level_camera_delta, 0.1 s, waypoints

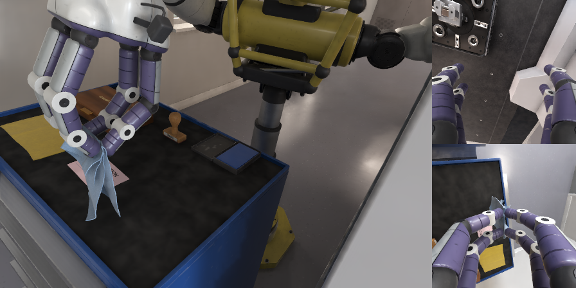R -165 245 378, -22 95 -22, -68 -31 -66, 0, tips 29 -13 232, 29 13 231, -29 12 231, -29 -13 231. L 902 283 401, 0 100 0, -91 0 41, 202, tips 29 117 235, 29 -117 234, -29 -117 234, -29 117 234. Camera 417, 6 54 84, 99 -10 0

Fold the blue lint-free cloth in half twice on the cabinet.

R501504500501500500500t500518491i500473487m500473487r500525488 L500500500
